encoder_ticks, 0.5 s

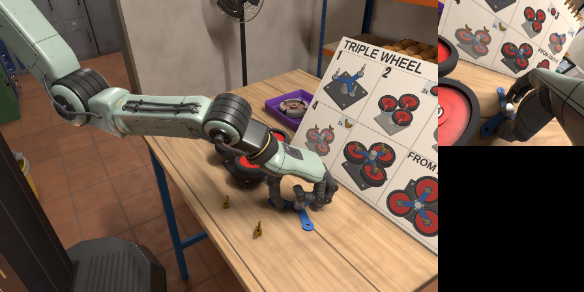R joints 35 28 69 20 -62 -32, 682 -327 865, 5 -1 -100, 99 -13 5, 59, tips 20 17 149, 31 93 150, 8 95 150, -13 49 80. Torso joints 705. Camera 476 -818 1377, 8 82 -57, 98 -16 -9
2449,2371,2836,2274,1338,1688,59,20,17,149,31,93,150,8,95,150,-13,49,80,705

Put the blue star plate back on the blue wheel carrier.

2449,2370,2838,2274,1338,1688,42,20,24,149,31,87,150,8,85,150,-13,48,80,705
